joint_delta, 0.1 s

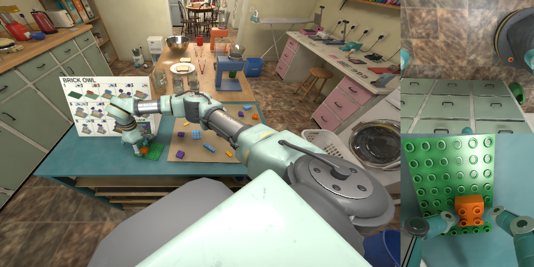R joints 76 6 -86 68 -134 105 106, 548 14 887, -4 4 -100, -21 98 4, 77, tips 0 -17 148, 19 13 148, -86 50 137. L joints 104 80 -85 117 -128 133 -100, 357 428 1096, 0 0 -100, 0 -100 0, 142, tips 0 82 147, 71 -41 147, -71 -41 147. Torso joints 405. Base. Head -32 50. Camera 87 -39 1436, 54 -34 -77, -53 -85 0

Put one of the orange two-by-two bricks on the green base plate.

R488498502488503489492485t500502497i491482493m500500500 L500499499497500500498500 B500500500 E500500
